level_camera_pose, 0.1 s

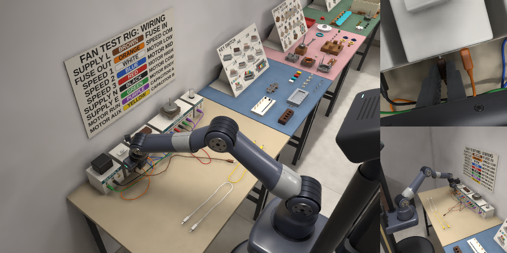R -253 1052 860, -29 93 22, 61 0 79, 11. Base. Camera 1906, 0 68 73, 100 0 0
R437763465471593522561500579011 B500500500

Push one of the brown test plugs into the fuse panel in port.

R435763466471593523561500579000
